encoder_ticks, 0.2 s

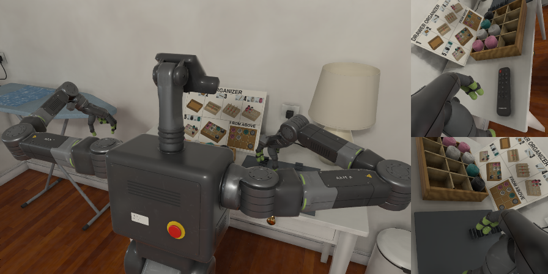R joints 95 68 -79 129 83 -61 17, 424 -177 129, 0 0 -100, 69 73 0, 74, tips 15 2 125, 24 91 125, 6 92 126, -10 40 66, -22 39 60. L joints 97 97 -76 85 122 -84 -61, 376 545 167, 0 0 -100, -64 77 -1, 61, tips 15 -9 125, 24 -85 126, 6 -85 126, -10 -40 66, -21 -39 60. Torso joints 184. Camera -473 -321 738, 80 35 -48, 38 -92 -4
3131,2816,1148,3512,2993,1358,2239,74,15,2,125,24,91,125,6,92,126,-10,40,66,-22,39,60,3153,3154,1183,3011,3435,1097,1353,61,15,-9,125,24,-85,126,6,-85,126,-10,-40,66,-21,-39,60,184

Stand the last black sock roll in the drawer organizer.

3113,2920,1160,3549,3043,1376,2159,75,15,1,125,24,91,125,6,92,126,-10,40,66,-21,39,60,3153,3154,1183,3011,3434,1097,1353,62,15,-8,125,24,-84,126,6,-85,125,-10,-40,66,-21,-40,59,184
